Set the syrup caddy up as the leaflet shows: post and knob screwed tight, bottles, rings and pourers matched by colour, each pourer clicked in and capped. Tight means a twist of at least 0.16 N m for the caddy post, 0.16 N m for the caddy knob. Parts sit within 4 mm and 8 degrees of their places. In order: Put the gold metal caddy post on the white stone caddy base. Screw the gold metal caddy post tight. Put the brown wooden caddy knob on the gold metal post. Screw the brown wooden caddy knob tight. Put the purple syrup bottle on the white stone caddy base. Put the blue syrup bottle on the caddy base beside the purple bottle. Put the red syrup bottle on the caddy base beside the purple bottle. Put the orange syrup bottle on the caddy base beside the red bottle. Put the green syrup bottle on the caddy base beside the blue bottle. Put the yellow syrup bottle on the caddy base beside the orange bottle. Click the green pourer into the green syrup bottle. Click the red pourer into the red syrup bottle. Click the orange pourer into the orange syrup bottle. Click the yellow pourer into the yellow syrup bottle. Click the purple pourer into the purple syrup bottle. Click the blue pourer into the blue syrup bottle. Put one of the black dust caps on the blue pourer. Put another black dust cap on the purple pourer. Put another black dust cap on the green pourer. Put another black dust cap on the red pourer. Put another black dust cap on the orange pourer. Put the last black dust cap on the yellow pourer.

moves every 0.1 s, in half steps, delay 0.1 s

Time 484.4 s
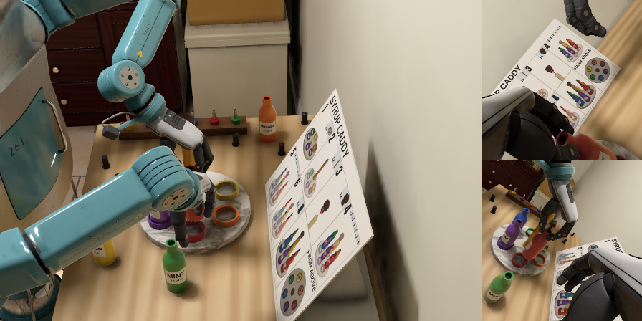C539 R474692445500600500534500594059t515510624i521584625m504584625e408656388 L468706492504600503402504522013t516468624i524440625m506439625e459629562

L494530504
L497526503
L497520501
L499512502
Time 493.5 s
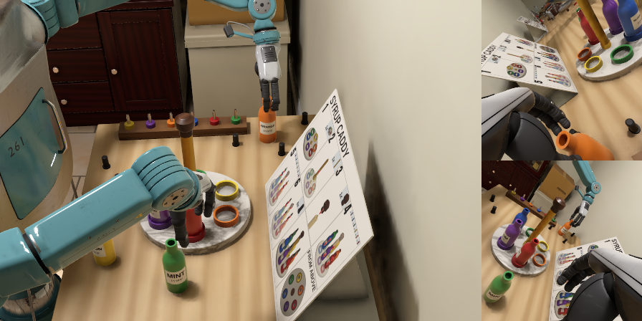C539 R474692445500600500534500594059t515510624i521584625m504584625e408656388 L509724581500600501480499598036t515478624i524427625m506427625e442656616

Lt500502501i500500501m500501501
Lt500498500i500501500m500501500
Lt500492499i500504499m500503499
Lt500497500i500506500m500504500
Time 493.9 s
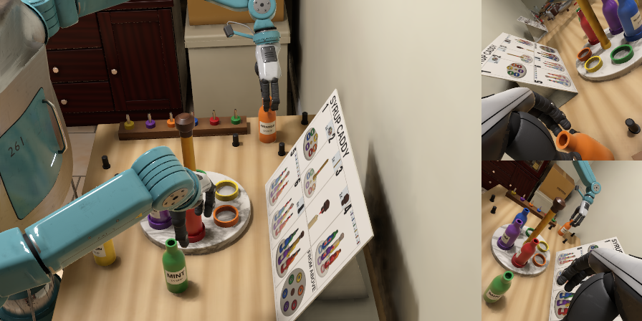C539 R474692445500600500534500594059t515510624i521584625m504584625e408656388 L509724581500600501480499598032t515476624i524429625m506428625e442656616

Lt500497500i500504500
Lt500499501i500504501m500503501
Li500505500m500504500
Lt500497500i500505500m500504500
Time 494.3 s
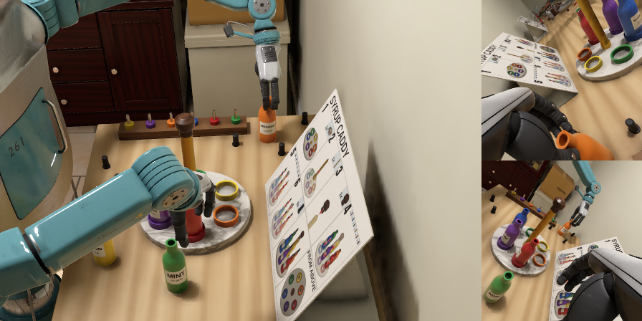C539 R474692445500600500534500594059t515510624i521584625m504584625e408656388 L509724581500600501480499598021t516471624i524436626m506433625e442656616

Lt500496500i500506500m500505500
Lt499500500i500501500m500504500
Lt500501500m500505500
Lm500505500
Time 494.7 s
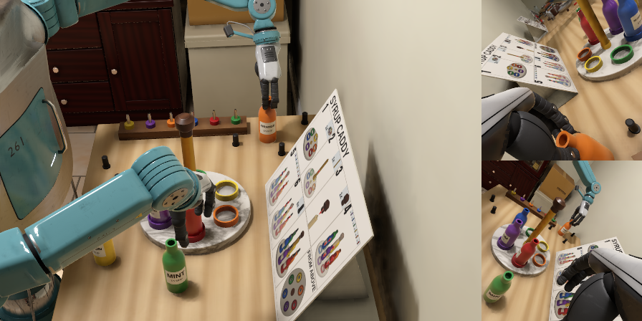C539 R474692445500600500534500594059t515510624i521584625m504584625e408656388 L509724581500600501480499598018t515471625i524438626m506438625e442656616

Lm500505500
Lt500493498i499504499m500501499
Lt501485496i499508498m500503498
Lt502478494i499510497m500507496
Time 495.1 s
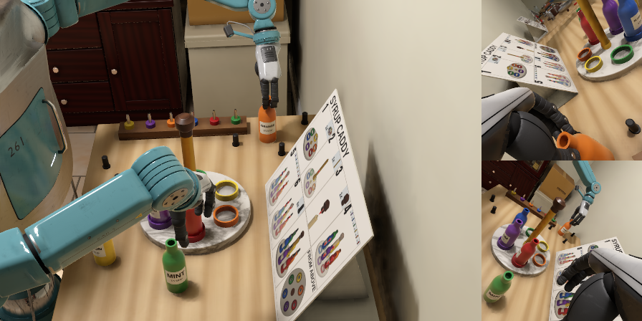C539 R474692445500600500534500594059t515510624i521584625m504584625e408656388 L509724580500600501480499598016t515471624i524439626m506440626e442656616

Lt502483495i499509497
L500498500t501487497i498507498m500507497
L500496500
L498488499t501487496
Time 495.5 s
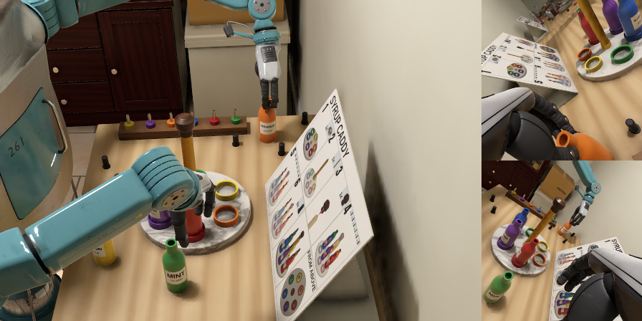C539 R474692445500600500534500594059t515510624i521584625m504584625e408656388 L509724581500600501480499598015t515469624i524440626m506440625e442656616

L496478498i499508497
L497468497
L498460495
L496452489499502502500t501485495i498508497m499507496
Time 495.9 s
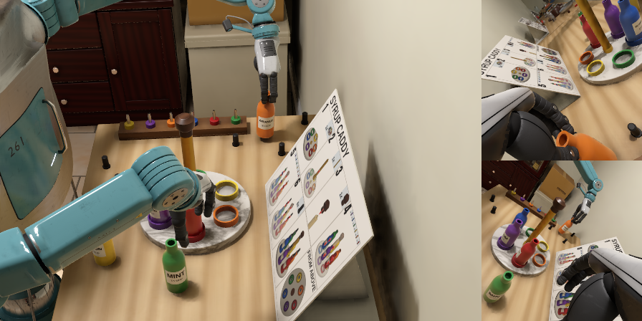C539 R474692445500600500534500594059t515510624i521584625m504584625e408656388 L509719580500600501480499598014t515469624i524440625m506440625e441655617

L493448486499504502500t501483495i498509497m499508496
L489452471500508500500t502482494i498510497m500509496
L484464449500516500500m500509496e505480494
L479478431500524500500
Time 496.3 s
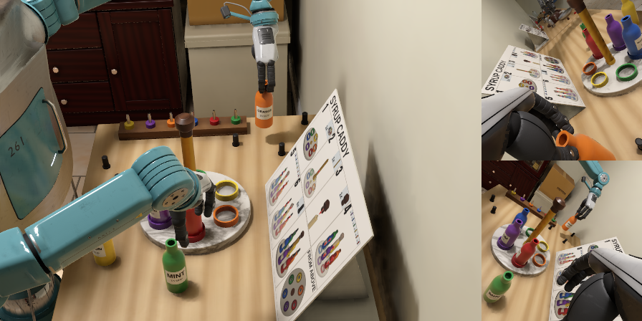C539 R474692445500600500534500594059t515510624i521584625m504584625e408656388 L507709575500600500484500599014t515469624i524440626m506440625e440651618

L476490423500528500500i498510496
L475494420499528502500
L477496421499528502500
L477498421500530500500e527494466
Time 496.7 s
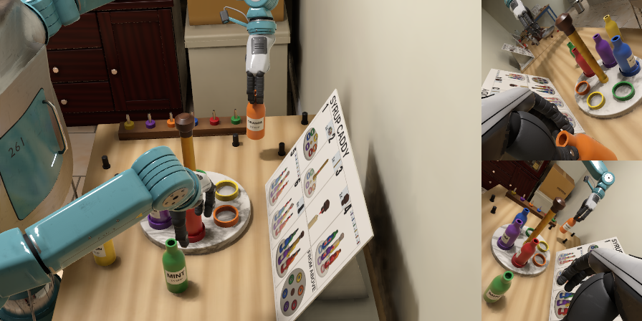C539 R474692445500600500534500594059t515510624i521584625m504584625e408656388 L502707559500600501504499600013t515468624i524440625m506440625e444649614

L475498420498530499500
L474496422498526499500
L474500424498524499500
L473502426497524501500e524496463
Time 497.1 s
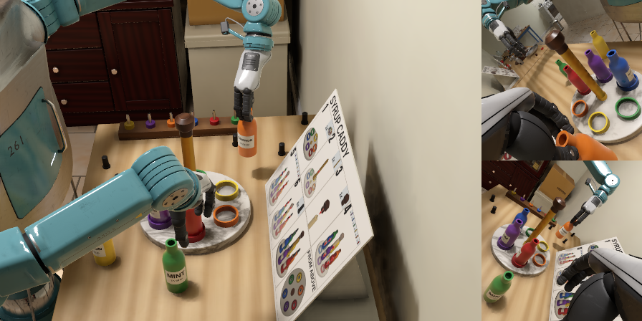C539 R474692445500600500534500594059t515510624i521584625m504584625e408656388 L497707543500600500525500597013t515468624i524440625m506440625e449649607

L475502429497522501500
L478500433498518499500
L480502433496516498500
L484502435496514498500
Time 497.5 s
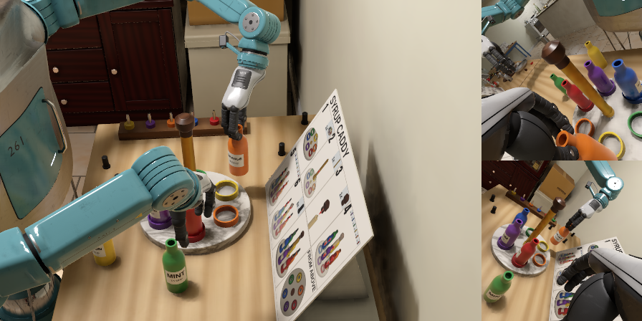C539 R474692445500600500534500594059t515510624i521584625m504584625e408656388 L492707528500600499539501592013t515468624i524440625m506440625e454649598

L485504438496512498500e518500460
L484504440496512498500
L481504441496512498500
L483506446496510498500
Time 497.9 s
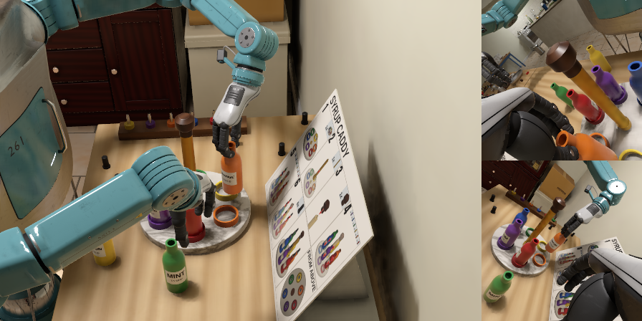C539 R474692445500600500534500594059t515510624i521584625m504584625e408656388 L488708514501600496548503588013t515468624i524440625m506440625e458649590

L486512454496508498500
L489516466
L491518481e505504485
L494516489
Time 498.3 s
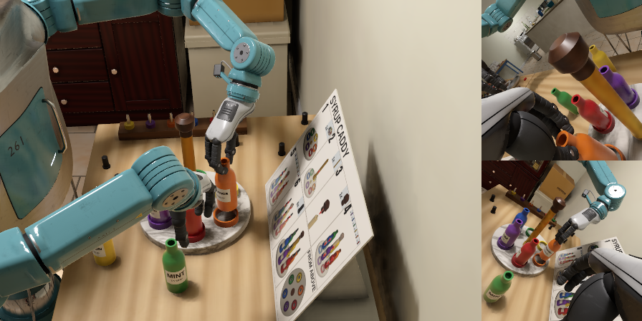C539 R474692445500600500534500594059t515510624i521584625m504584625e408656388 L485711506502600495552504585013t515468624i524440625m506440625e460652584

L496510494
L497508497
hold
hold
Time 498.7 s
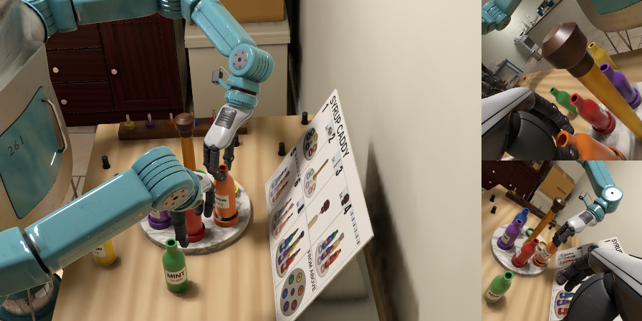C539 R474692445500600500534500594059t515510624i521584625m504584625e408656388 L485713504502600494552504585013t515468624i524440625m506440625e460652582

hold
L500500500
L500504500
L499506502499500502500
L499508502
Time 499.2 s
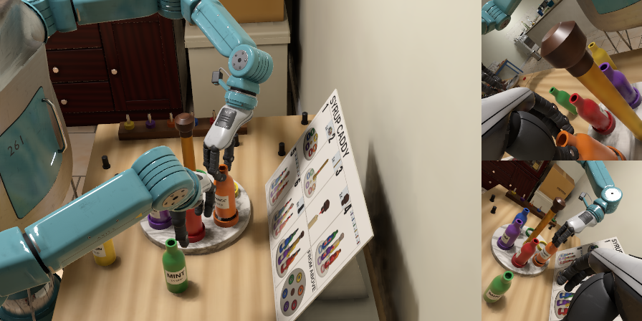C539 R474692445500600500534500594059t515510624i521584625m504584625e408656388 L485714504502600494552504585013t515468624i524440625m506440625e460652582

L501510503
L499512502
L499512502
L500512500
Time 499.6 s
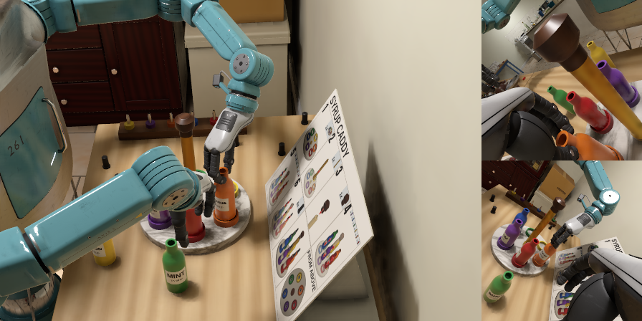C539 R474692445500600500534500594059t515510624i521584625m504584625e408656388 L484716505501600494552505585013t515468624i524440625m506440625e460654583

L500512500
L499510502
L499508502
L500506500
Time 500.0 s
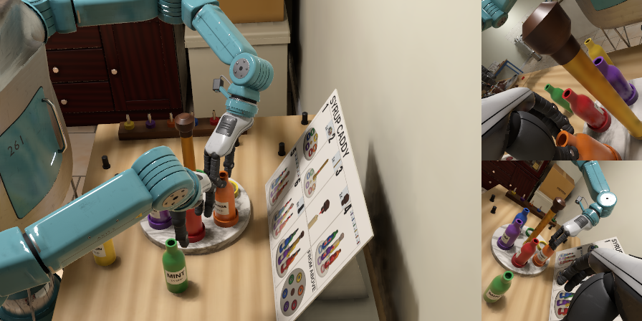C539 R474692445500600500534500594059t515510624i521584625m504584625e408656388 L484719505501600494552505585013t515468624i524440625m506440625e460655582

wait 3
Lt501491498i499505499m500505498
Lt500499500i500501500m500501500
Lt500501500i500499500m500499500
Lt500501500i500498500m500498500
Lt500502500i500498500m500497500
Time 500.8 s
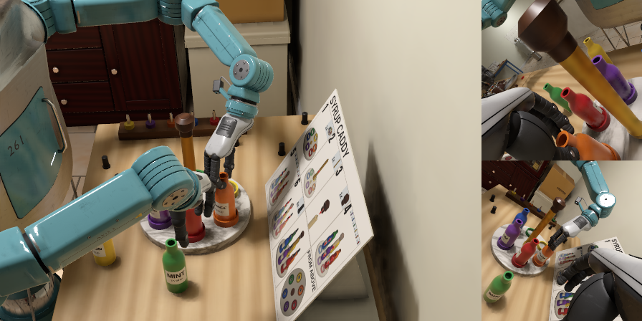C539 R474692445500600500534500594059t515510624i521584625m504584625e408656388 L484719505501600494552505585016t515470624i525439626m506439625e460656582

Lt500502500i500497500m500497500
Lt500509500i500491500m500491500
Lt500512500i499487500m500487500
Lt500509500
Lt500505500
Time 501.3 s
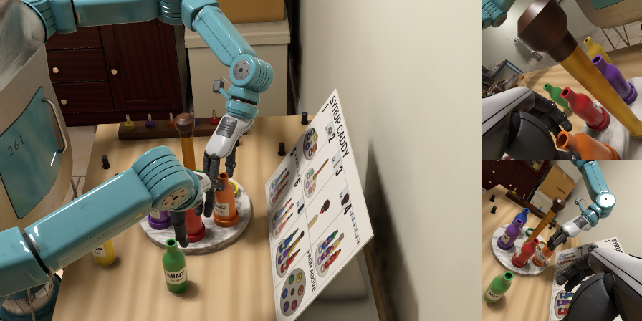C539 R474692445500600500534500594059t515510624i521584625m504584625e408656388 L484719505501600494552505585033t515478624i524430626m506430625e460656582

hold
Li500499500
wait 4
L500494500
L500486500502500501500i500499500m500499500
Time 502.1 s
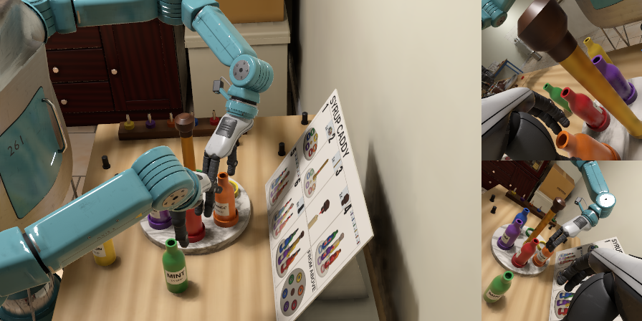C539 R474692445500600500534500594059t515510624i521584625m504584625e408656388 L484719505501600494552505585044t515483624i524424626m506424625e460656582

L500474500504500500500
L500464500506500501500t500501500e503470493
L500454509508498502500
L503452523508496502500
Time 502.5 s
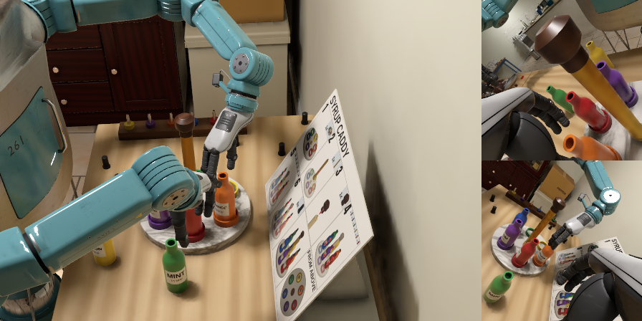C539 R474692445500600500534500594059t515510624i521584625m504584625e408656388 L484714505501600497552502586045t515483624i524423626m506423625e461652582

L507466552504488502500
L510484578502482501500
L514494594500478500500e468490578
L516496600500478500500
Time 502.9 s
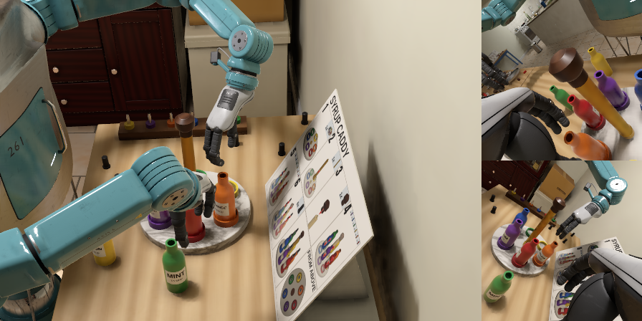C539 R474692445500600500534500594059t515510624i521584625m504584625e408656388 L486707515500600500545500589046t515484624i524423626m506423625e458648590

L514498599500476500500
L515500597502476501500
L513506596501476503500e457502559
L508512596499476502500i500499500m500499500
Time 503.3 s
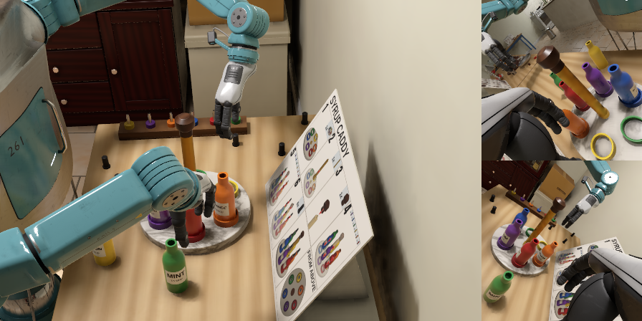C539 R474692445500600500534500594059t515510624i521584625m504584625e408656388 L489707536500600500528500596046t515484624i524423626m506423625e449648606

L504518597500478500500
L500522595502478501500
L500524595502476501500
L498524596500476500500t500501500
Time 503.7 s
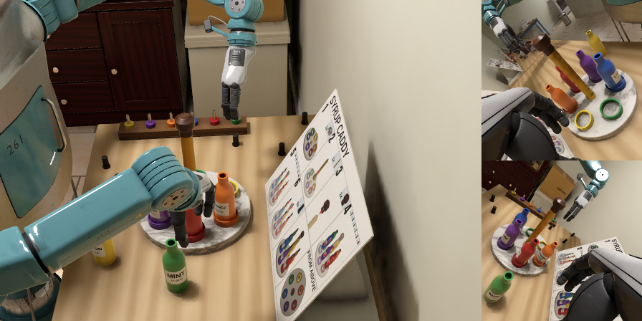C539 R474692445500600500534500594059t515510624i521584625m504584625e407656388 L490710556500600500512500599046t515484624i524422626m506422625e439650618

L498526596501476498500
L498528594501476498500
L499534588502480501500
L498540576502484501500
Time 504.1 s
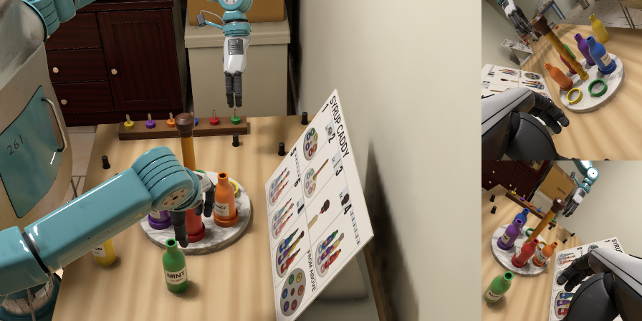C539 R474692445500600500534500594059t515510624i521584625m504584625e407656388 L490716577500600500494500600047t515484624i524422626m506422625e428653627

L496548556500490500500
L497552536500494500500
L499550522
L500542513e511504494
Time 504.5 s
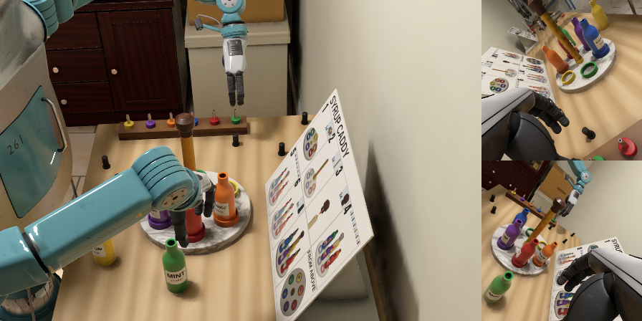C539 R474692445500600500534500594059t515510624i521584625m504584625e407656388 L489725589500600500485500599047t515484624i524422626m506422625e425655629

L500530509
L502518505
L499510502
hold
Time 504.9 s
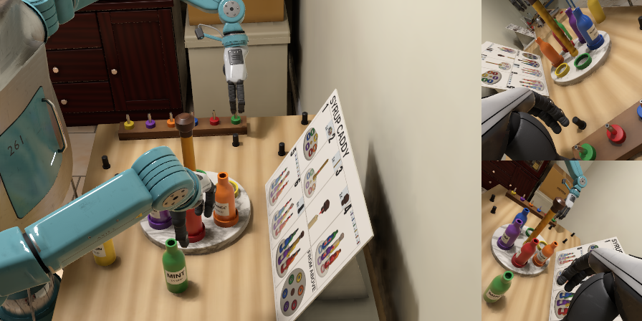C539 R474692445500600500534500594059t515510624i521584625m504584625e408656388 L489732591500600500485500599047t515484624i524422626m506422625e426656628

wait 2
Rt500498501i500504501m500501501
Rt500491501i501510501m501507501
Rt500484500i502517500m501515501
Rt500482498i502516498m502519499
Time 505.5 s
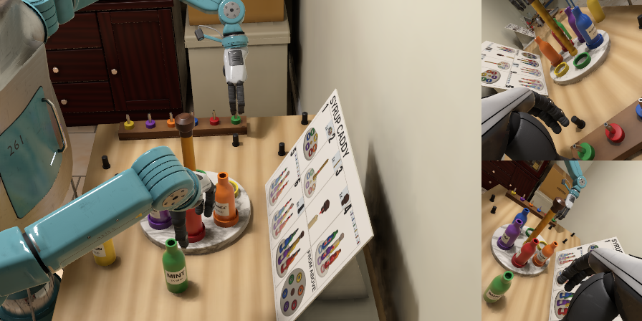C539 R474692445500600500534500594066t515507625i521588626m504586626e408656388 L489733591500600500485500599047t515484624i524422626m506422625e426656628

Rt500487498i502511498m502515499
hold
hold
Rt500499500
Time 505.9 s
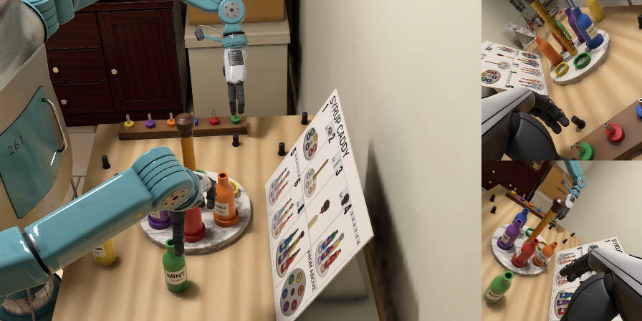C539 R474692445500600500534500594096t515489623i524604625m506605625e408656388 L489733591500600500485500599047t515484624i524422626m506422625e426656628

hold
Rt500501500
R497502503500502500500
R495504506500504500500t500504501i500497501m500497500
R490510513500508500500t500505502i500498501m500498500
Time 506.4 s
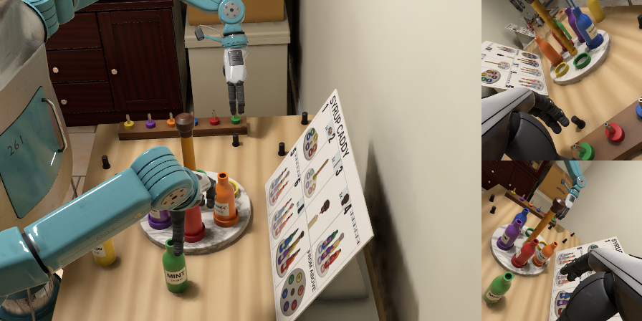C539 R474692445500600500535500594096t515488623i524605624m507606625e407656388 L489733591500600500485500599047t515484624i524422626m506422625e426656628

R484514521500514500500t500510503i500495502m500495501
R478520528497520501500t500506501i500496500m500496500
R475522530498522499500t500503500i500494500m500493500
R474522532500522500500i500495500m500491500
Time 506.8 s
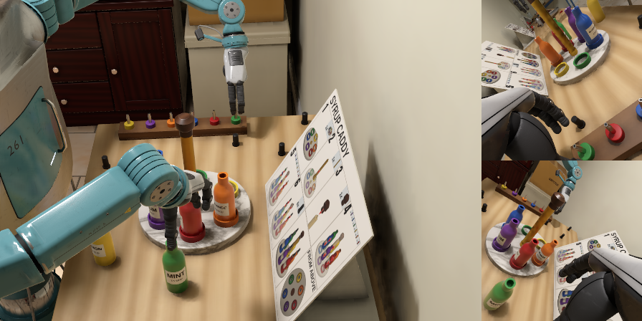C539 R470696450500600499545501589087t515497626i524599626m507601626e405657386 L489733591500600500485500599047t515484624i524422626m506422625e426656628

R476524533502522501500t500503499i500495500m500494500
R475524535500522500500t500509500i500496500m500496500
R473526534500522500500t500510500i500495500m500494500
R477532531500520500500t500509500i500491500m500490500e499504497
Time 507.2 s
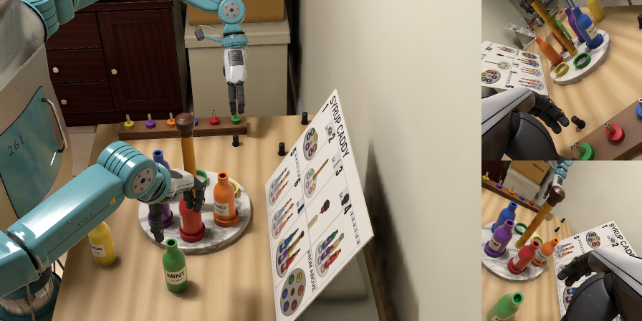C539 R465701457500600499559501581075t515503625i524593626m507593626e403658385 L489733591500600500485500599047t515484624i524422626m506422625e426656628

R480540524502516501500t500502500i500499500m500498500
R485542517502510501500t500508500i500496500m500496499
R490542513t500502500m500496500
R491540509t500502500i500492500m500495500
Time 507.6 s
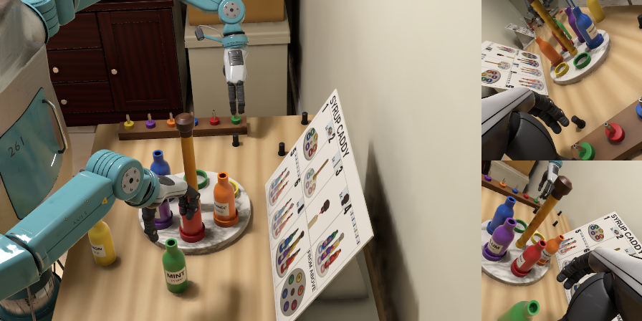C539 R462709462499600500567501574062t515510625i524588626m507587625e403660385 L489733591500600500485500599047t515484624i524422626m506422625e426657629

R495538506t500502499i500497499m500495500
R496528505i500497500m500496500
R497518503t500503500i500497500
R497508501t500503500m500498500
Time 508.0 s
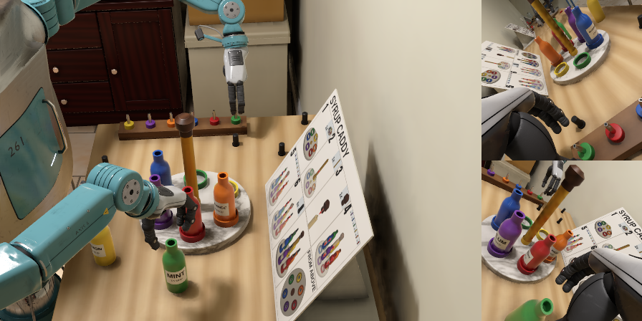C539 R460716463499600500567501574054t515513624i524583625m506580625e403664385 L489733591500600500485500599047t515484624i524422626m506422625e426657629

Rt500501500i500499500
Rt500504500i500498500m500498500
Rt499500500i500499500m500501500
Rt500499500m500501500
R500502500t500499500i500499500m500500499
R500508500m500499500
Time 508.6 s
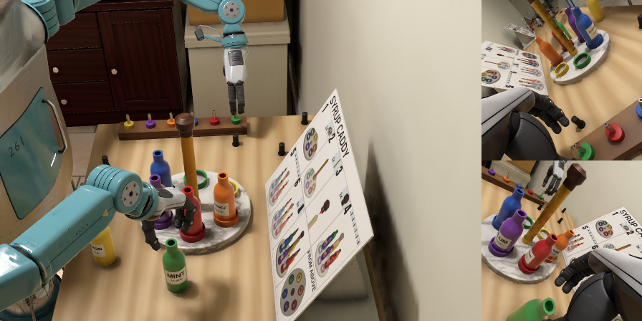C539 R460717463499600500567501574049t515515624i524579626m506580625e403664385 L489733591500600500485500599047t515484624i524422626m506422625e426657629

R502516501t500502500
R502524501499500497500t500508499i500496499m500497499
R502526501t500501500i500499500m500499500
R500522500t500506500i500496500m500497500
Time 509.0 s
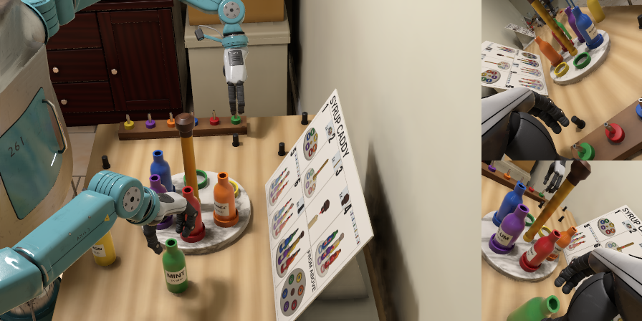C539 R461721463501600499567500574042t515519624i524576625m506577624e403667386 L489733591500600500485500599047t515484624i524422626m506422625e426657629

R500518500t500500501i500498501m500499501
R500514500t500503500i500498500m500499500
R500510500t500498500m500499500
hold
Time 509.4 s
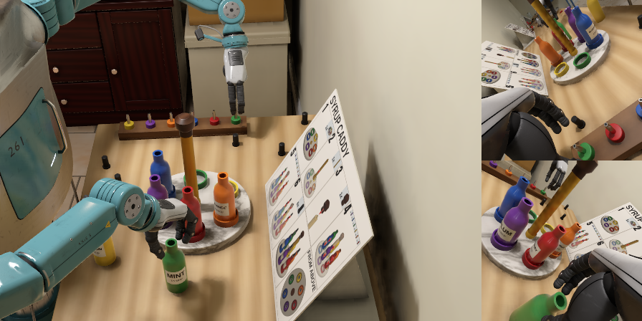C539 R461724463501600499567500574040t515520624i524575626m506576625e403668386 L489733591500600500485500599047t515484624i524422626m506422625e426657629

hold
Rt500503500i500497500m500498500
Rt500503500i500498500m500499500
Rt501509499i500496499m500496499
Rt499500500i500499500m500500501
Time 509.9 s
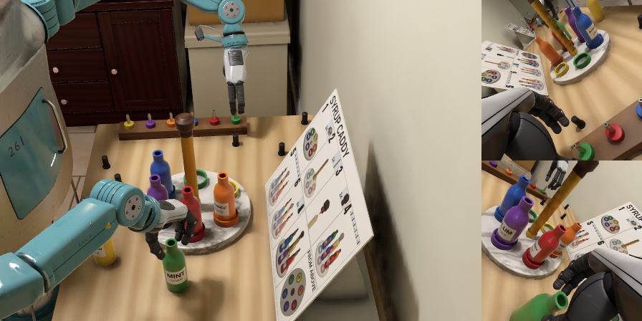C539 R461724463501600499567500574037t515521624i524573625m506574625e403668386 L489733591500600500485500599047t515484624i524422626m506422625e426657629

Rt500505499i500496499m500497499
Rt499500500i500499500m500499500
Rt500503500i500496500m500495500
Rt500502501
Rt500503500i500497500m500496500
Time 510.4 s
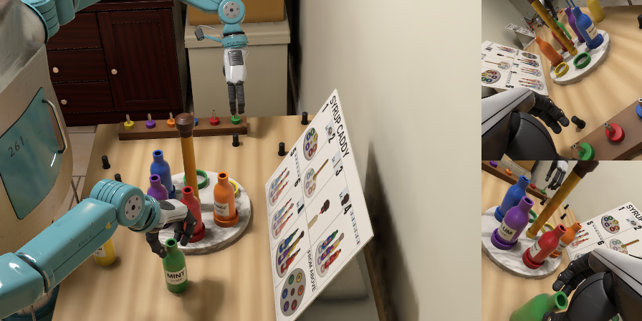C539 R461724463501600499567500574029t515526624i524569625m506570625e403668386 L489733591500600500485500599047t515484624i524422626m506422625e426657629

Rt500503500i500496500m500495500
Rt500504500i500496500m500495500
Ri500496500m500496500
Rt500504500i500496500m500495500
